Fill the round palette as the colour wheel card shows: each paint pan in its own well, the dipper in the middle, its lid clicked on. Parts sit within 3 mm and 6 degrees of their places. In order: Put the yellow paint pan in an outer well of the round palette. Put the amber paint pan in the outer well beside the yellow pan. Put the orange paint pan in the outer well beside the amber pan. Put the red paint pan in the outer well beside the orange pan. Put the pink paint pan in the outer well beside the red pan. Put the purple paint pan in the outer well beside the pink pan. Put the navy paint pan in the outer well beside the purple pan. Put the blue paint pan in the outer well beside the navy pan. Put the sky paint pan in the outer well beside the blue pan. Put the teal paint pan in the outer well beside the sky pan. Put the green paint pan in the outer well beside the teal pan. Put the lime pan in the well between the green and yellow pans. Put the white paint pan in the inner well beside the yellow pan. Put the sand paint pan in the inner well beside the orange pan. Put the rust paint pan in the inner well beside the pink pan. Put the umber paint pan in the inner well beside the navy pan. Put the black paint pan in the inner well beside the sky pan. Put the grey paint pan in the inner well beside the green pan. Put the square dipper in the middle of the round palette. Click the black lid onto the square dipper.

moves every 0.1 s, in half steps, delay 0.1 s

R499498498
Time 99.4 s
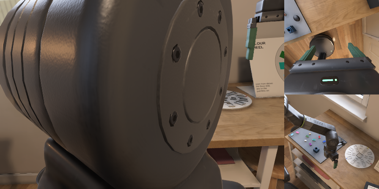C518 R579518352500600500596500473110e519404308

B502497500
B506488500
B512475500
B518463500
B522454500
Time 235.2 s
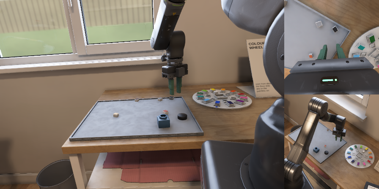C518 R530565431501600500585499552030e529436369

R380498451498466501500
R380498448500466500500
R379500447500466500500
R380502448498466501500
R381504453500466503500
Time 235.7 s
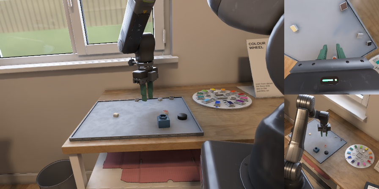C518 R497565418501600500565499576030e510435360

R393510456500470503500
R407516460500474500500
R430518471500480500500
R451518479500486500500
R476514488
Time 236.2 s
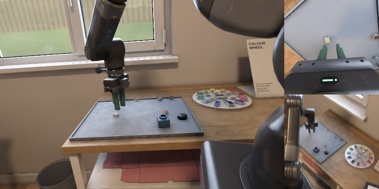C518 R470568408501600500543500590030e495439354

R492510496500498503500
hold
R502500499
hold
hold
R500508497
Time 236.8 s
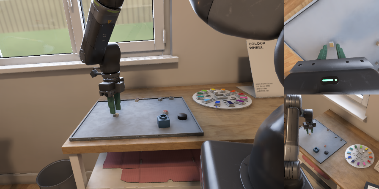C518 R467571407500600500540500592030e493440354

R499516498500502500500
R500520500
R500514500500502500500
R502506499
hold
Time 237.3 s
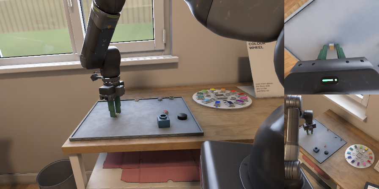C518 R467575407500600500541500591030e491443355

R502500499500500500481
hold
hold
hold
hold
hold
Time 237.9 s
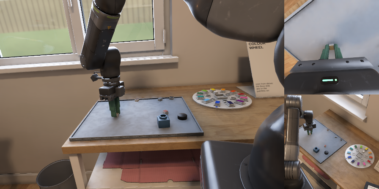C518 R467575407500600499542500591016e491443355

hold
R500498497502500499495
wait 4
R502498499
R504498499
hold
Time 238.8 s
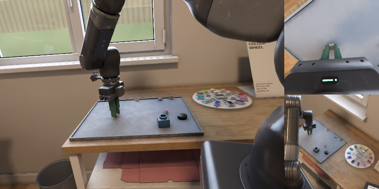C518 R467575407501600500542500591015e491443355

hold
hold
R502482499
R507464500500502500500
R522448506501510502500
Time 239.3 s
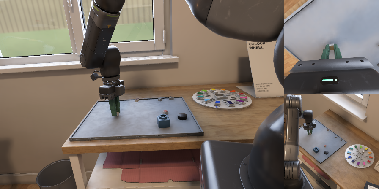C518 R467573407501600500542500591015e491443355

R540446510500520500500
R565460519498530501500
R585480526500540500500
R605492533500550500500
R617494534500556500500
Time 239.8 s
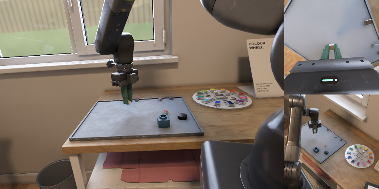C518 R483564412500600500564500577015e502434355

R624498534500558500500
R625500535502558499500
R623500537502558499500
R623498539502558499500
R625496538500558500500
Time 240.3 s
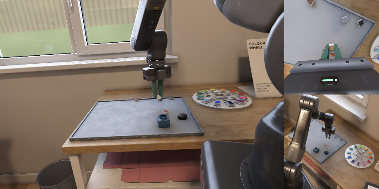C518 R515564422500600500594500533015e519433363

R625496535500558500500
R624496534500558500500
R624498534500558497500
R625498533500558497500
R627498534502558499500
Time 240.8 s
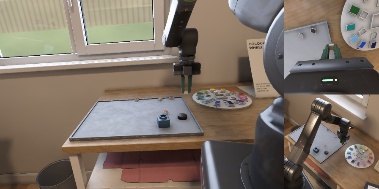C518 R548563431500600500598500480015e538435370

R627498534502558499500
R625502535500558500500
R625502538500558500500
R623506537502556499500
R610514532502550499500
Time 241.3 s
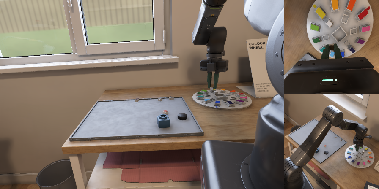C518 R582564441500600500574500432015e557442376

R591522526502544499500
R566530520502532499500
R545530513500522500500
R524524505500512500500
R508516501
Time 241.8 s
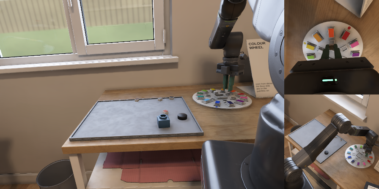C518 R602571447500600500549500413015e570453381

R502508499
hold
hold
R499498498
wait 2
R499498498
R496498498
hold
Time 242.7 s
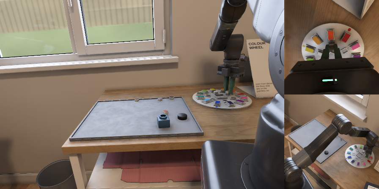C518 R602572447500600500549500413015e571455382

hold
hold
R500504497
R500508497
R500510497
R500510500
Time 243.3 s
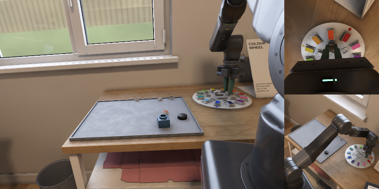C518 R602573447500600500549500413015e571455383

hold
hold
R499498498502502499500
hold
hold
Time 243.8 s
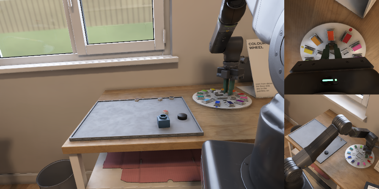C518 R602575447500600500548500412015e571456383

R499498498500500500514
R499498498500500500508
hold
hold
hold
hold
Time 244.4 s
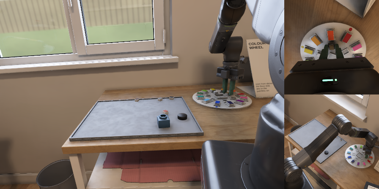C518 R602575447501600500548500412023e571456383

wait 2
R498484497500498500507
R494468495500496500500
R476454485500488500500
R455452477500476500500
R427464463500460500500
R405482452500450500500
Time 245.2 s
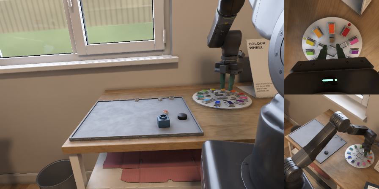C518 R595566444501600501559500419030e565445378

R389494444500442500500
R382498441498438501500
R381500440498436501500
R383500439500438500500
R383498439500438500500
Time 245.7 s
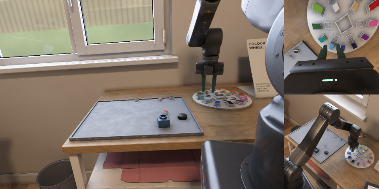C518 R568565431500600500590500457030e551436372

R384496440498438501500
R384500440498436501500
R384502440500438500500
R389508444500442500500
R400512448498446501500
